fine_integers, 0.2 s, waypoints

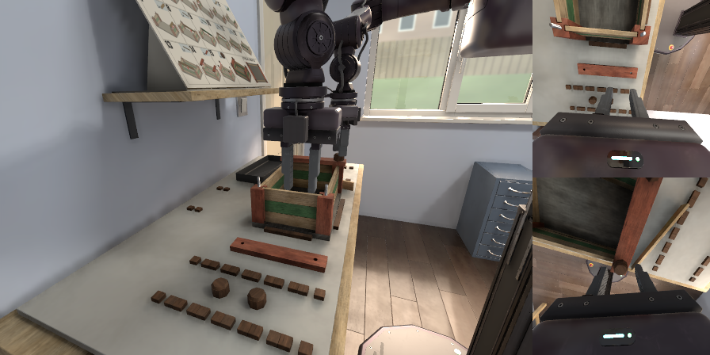R 377 3 154, -1 0 -100, 46 -89 0, 49. L 377 335 171, 0 0 -100, -100 -8 0, 30. Camera 251 702 323, 43 -83 -34, -89 -45 -3
37726,328,15397,30517,7452,-86,4873,37669,33474,17138,-23093,21288,-92,2974

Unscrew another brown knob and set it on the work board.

37782,346,14334,30563,7472,-9,4209,37689,33463,17085,-23120,21223,-91,2974
